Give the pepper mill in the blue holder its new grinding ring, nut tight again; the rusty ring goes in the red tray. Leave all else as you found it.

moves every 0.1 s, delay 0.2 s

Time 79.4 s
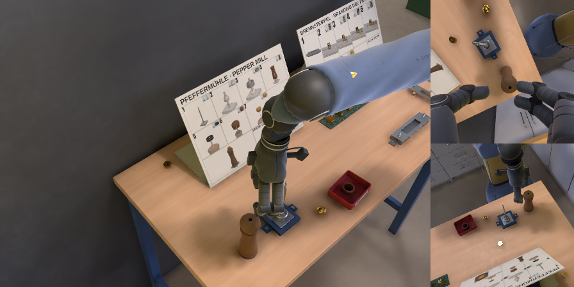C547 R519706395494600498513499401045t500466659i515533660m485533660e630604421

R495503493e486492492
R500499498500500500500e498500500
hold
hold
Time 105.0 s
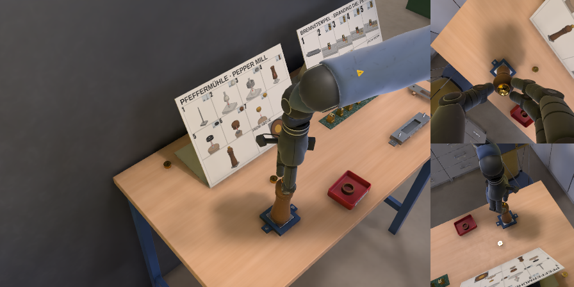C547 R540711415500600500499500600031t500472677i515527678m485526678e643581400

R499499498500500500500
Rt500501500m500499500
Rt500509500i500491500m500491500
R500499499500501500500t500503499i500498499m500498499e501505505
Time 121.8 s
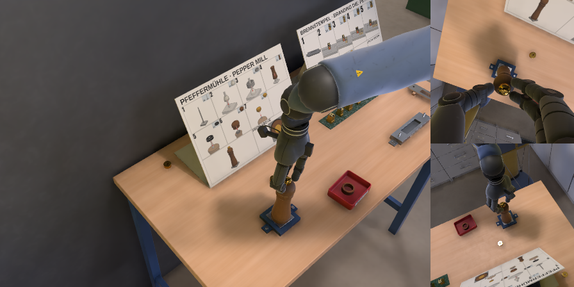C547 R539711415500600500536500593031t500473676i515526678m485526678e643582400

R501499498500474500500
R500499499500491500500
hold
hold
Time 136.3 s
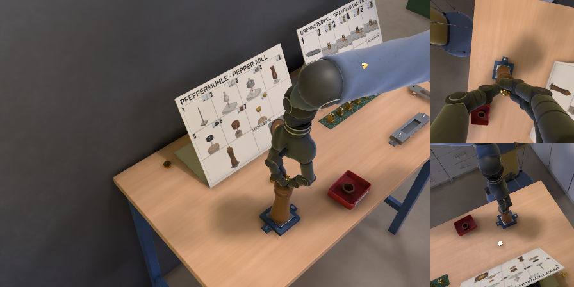C547 R540711415500600500427500568015t500481674i515506672m485530679e649608423

R500491499t500472501i500561499m500532495e501486490
R500485499500497499500t500475500i500565492m500530494e502477483
R500481498500492500500t500483500i500541492m500517498e502477483
R500479498500487500500i500500502m500497503e503484487
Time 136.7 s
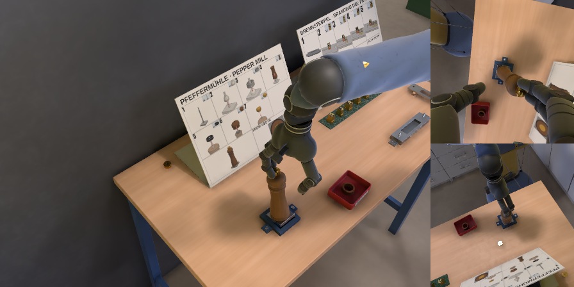C547 R540708415500600500427500568096t500446677i515563677m485567676e649602419

R500475499500483500500i500480506m500488504e504487489
R500473499500481500500i500478507m500488504e503488489
R499472498500481500500e502487489
R500473498500481500500e501488489
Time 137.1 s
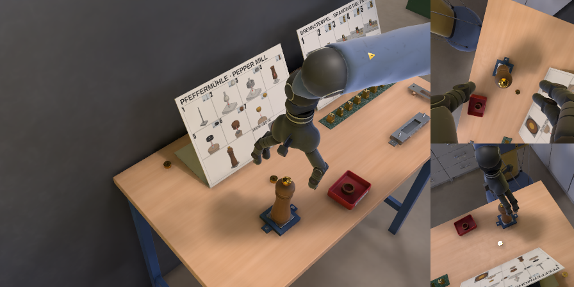C547 R540699415500600500414500552116t500434677i515574676m485570677e650595413

R500473499500481500500e501488488
R500473499500481500500m500499500
R499473498500481500500
R499478498500484500500
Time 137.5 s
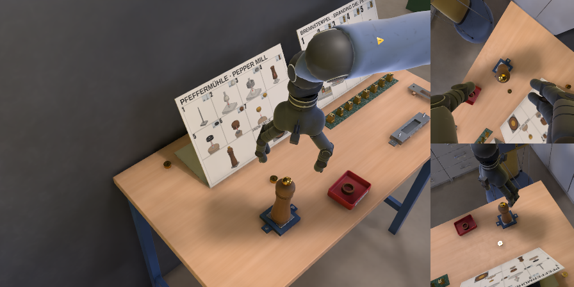C547 R540688415500600500403500525110t500433677i515566678m485566678e651590407

R500484498500489499500
R500490499501494499500
hold
R500498498500499500500
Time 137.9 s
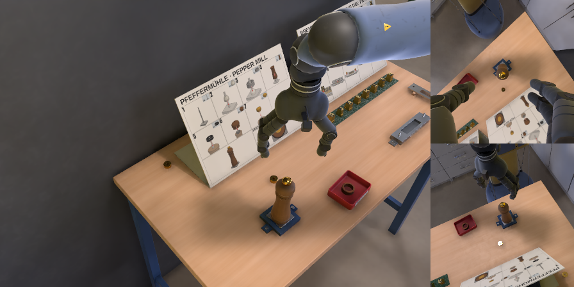C547 R540680415500600500400500505110t500433677i515566678m485565678e651586404

hold
hold
hold
hold
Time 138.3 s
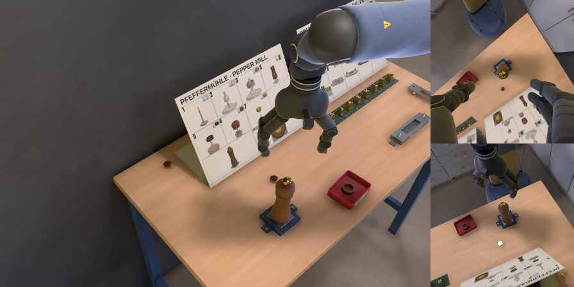C547 R540679415500600500400500503110t500433677i515566678m485565678e651586404

hold
hold
hold
hold
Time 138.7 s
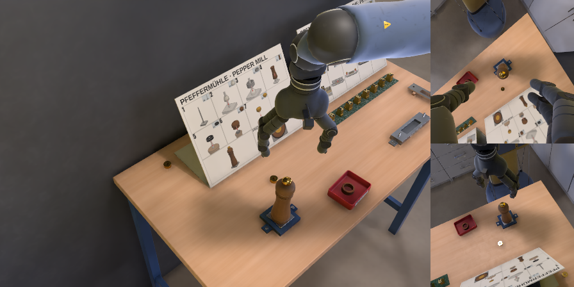C547 R540679415500600500400500503110t500433677i515566678m485565678e651586404

hold
hold
hold
hold
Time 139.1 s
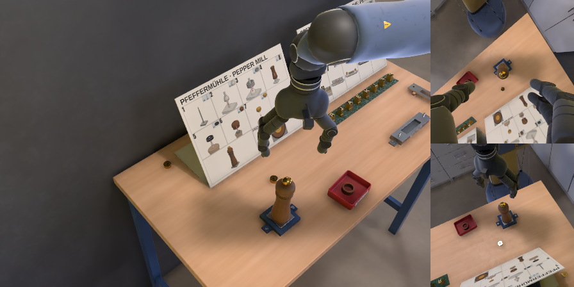C547 R540679415500600500400500504110t500433677i515566678m485565678e651586404

done
